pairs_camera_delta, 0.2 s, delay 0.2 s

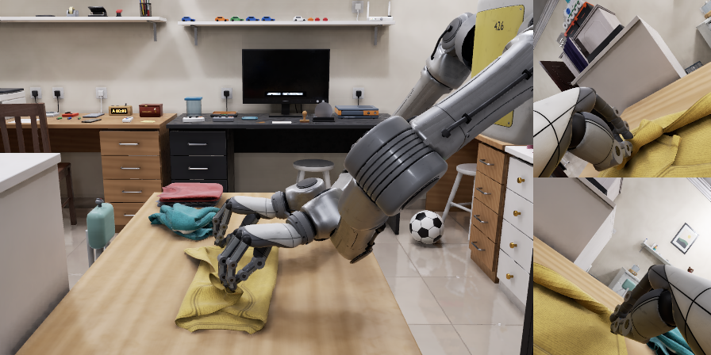R -106 145 1220, -58 78 22, -81 -58 -9, 0, tips 17 44 135, 24 54 136, 6 54 135, -11 55 131. L -65 192 977, -49 87 0, 78 44 45, 0, tips 18 -46 132, 25 -60 135, 7 -60 134, -11 -56 132. Base. Camera 1222, 0 -97 -24

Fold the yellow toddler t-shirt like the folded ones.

R: position x=+0 y=+0 z=+1 thumb thumb_x=+1 thumb_y=+4 thumb_z=-1 index index_x=+0 index_y=-1 index_z=-1 middle middle_x=+0 middle_y=+0 middle_z=+0 ring ring_x=+0 ring_y=+0 ring_z=+0 | L: position x=-2 y=+0 z=-1 rotation rx=-0.1 ry=-0.1 rz=+0.0 thumb thumb_x=+0 thumb_y=-8 thumb_z=-3 index index_x=-2 index_y=+7 index_z=-3 middle middle_x=+0 middle_y=+2 middle_z=-1 ring ring_x=+0 ring_y=-1 ring_z=+0 | base forward=+0 left=+0 turn_left=+0.0
